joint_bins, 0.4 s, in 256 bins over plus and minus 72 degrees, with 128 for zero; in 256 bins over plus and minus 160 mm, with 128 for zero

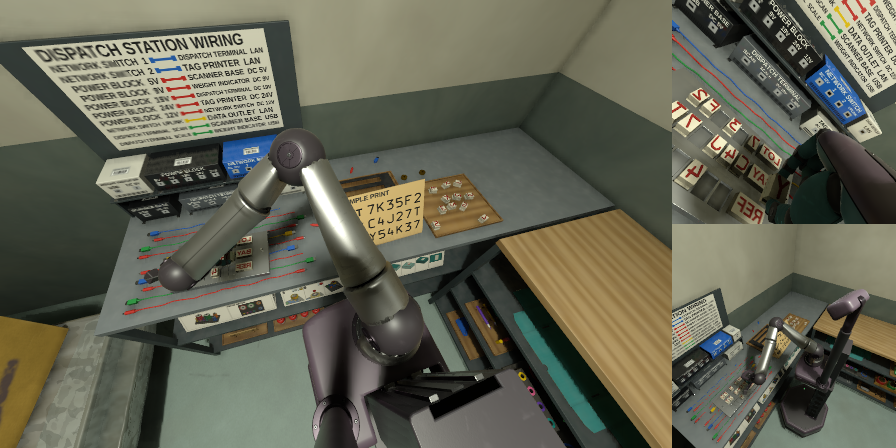R joints -18 56 58 101 -96 82 117, 423 356 128, 10 -16 -98, 99 -9 11, 13, tips 16 27 124, 16 64 126, 6 45 63, -10 43 56, -22 42 50. Torso joints 757. Base. Camera 10 133 771, 54 -18 -82, -32 -95 0

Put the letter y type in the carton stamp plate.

123 136 123 124 123 127 132 0 128 128 128 128 128 128 128 128 128 128 128 128 128 128 128 128 128 128 128
